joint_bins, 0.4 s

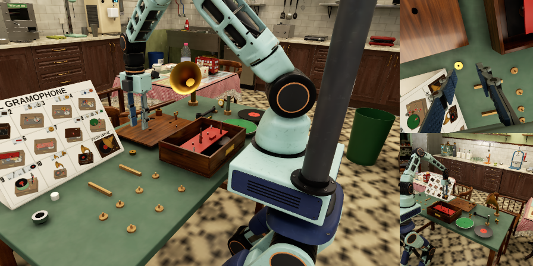R joints -25 41 -36 96 29 54 68, 548 -9 140, -1 0 -100, -100 0 1, 42. Torso joints 356. Base. Camera -115 661 530, 46 -78 -42, -85 -52 3

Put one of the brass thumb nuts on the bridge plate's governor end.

134 163 140 111 146 113 125 78 128 128 128 128
